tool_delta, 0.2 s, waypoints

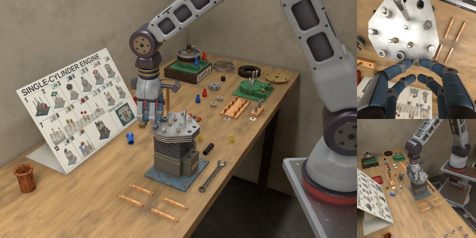R -81 573 937, 0 100 2, -22 2 -97, 16, tips 19 -16 146, 18 16 146, -18 9 144, -18 -9 144. Base. Camera 761, 0 52 86, 100 0 0

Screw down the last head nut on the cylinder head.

R503509500498499438503t500499500i500501500m500506501r500495501 B500500500
